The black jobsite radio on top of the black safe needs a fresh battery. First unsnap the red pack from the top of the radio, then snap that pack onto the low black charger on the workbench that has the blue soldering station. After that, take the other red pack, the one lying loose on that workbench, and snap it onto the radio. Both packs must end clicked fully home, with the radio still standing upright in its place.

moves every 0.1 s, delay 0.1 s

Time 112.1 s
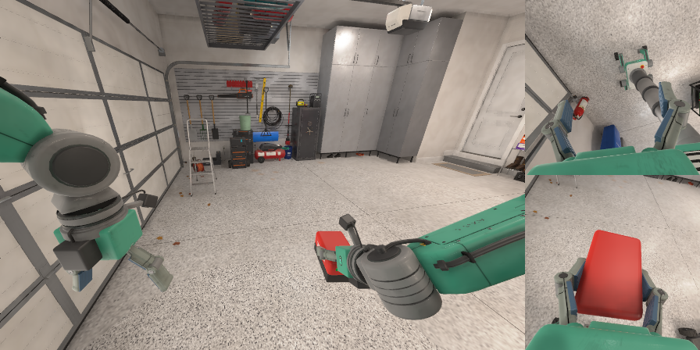C522 R554588337500559581600500500078e628516288 L447567297500600500600500500116e415457241 E500522

B551499498
B555499498
B557498498
B560498498
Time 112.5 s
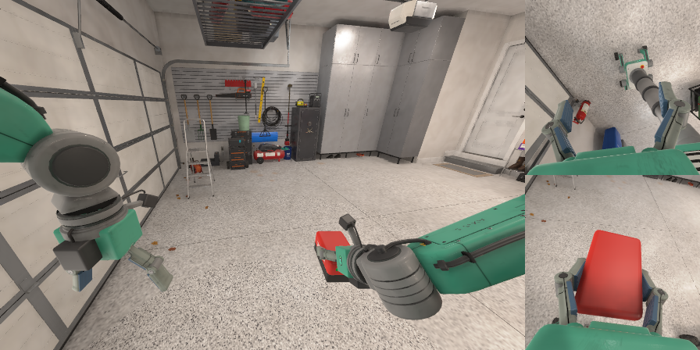C522 R554588337500559581600500500078e628516288 L447567297500600500600500500116e415457241 E500522

B562498497
B565499497
B567498498
B569498498
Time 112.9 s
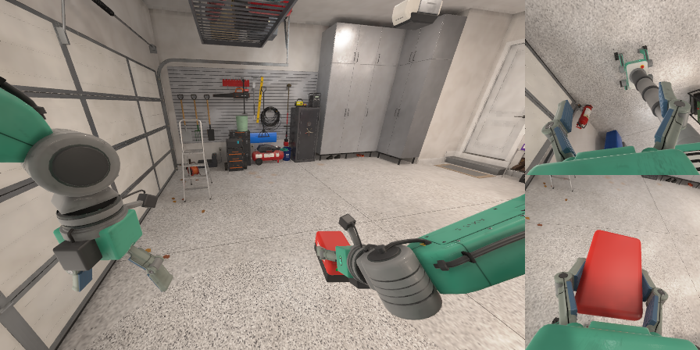C522 R554588337500559581600500500078e628516288 L447567297500600500600500500116e415457241 E500522

B571498497
B573498497
B574498497
B576498497
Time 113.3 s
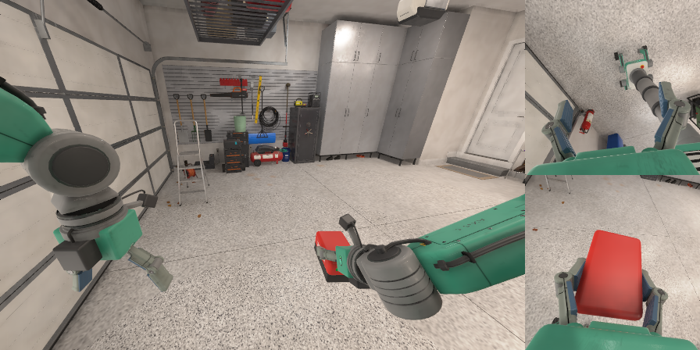C522 R554588336500559581600500500078e628516288 L447567297500600500600500500116e415457240 E500522

B576498497
B578498497
B578498497
B579498497
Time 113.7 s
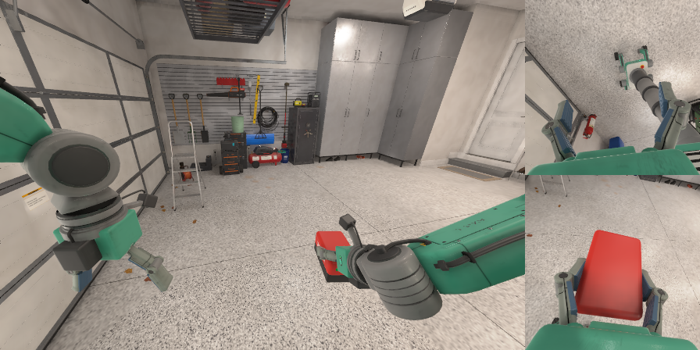C522 R554588336500559581600500500078e628516288 L447567297500600500600500500116e415457240 E500522

B580498497
B580498497
B580498497
B581497497
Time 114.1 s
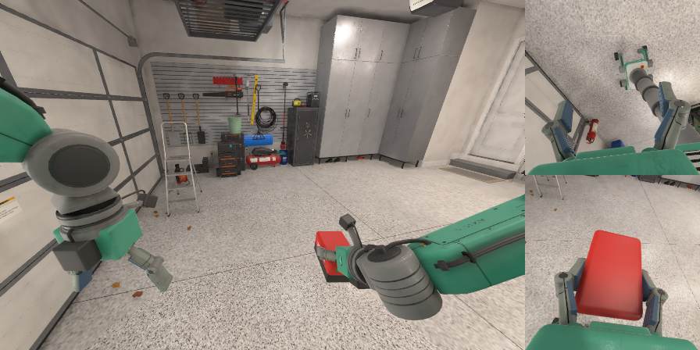C522 R554588336500559581600500500078e628516288 L447567296500600500600500500116e415457240 E500522

B580497497
B579498497
B579498497
B579498497
